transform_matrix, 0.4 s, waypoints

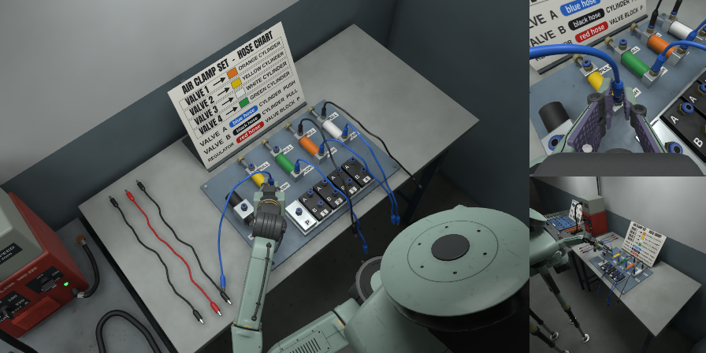R 660 -58 955, 55 -56 -61, -71 -70 0, 13. Base. Camera 134 390 2236, 38 -31 -87, -69 -72 -5
matrix: 0.434 -0.710 0.554 0.660 -0.436 -0.704 -0.561 -0.058 0.789 0.002 -0.615 0.955; gripper: 0.013
base: 0.000 0.000 0.000

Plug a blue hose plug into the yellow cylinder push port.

matrix: 0.436 -0.710 0.553 0.659 -0.438 -0.704 -0.559 -0.057 0.786 0.001 -0.618 0.946; gripper: 0.000
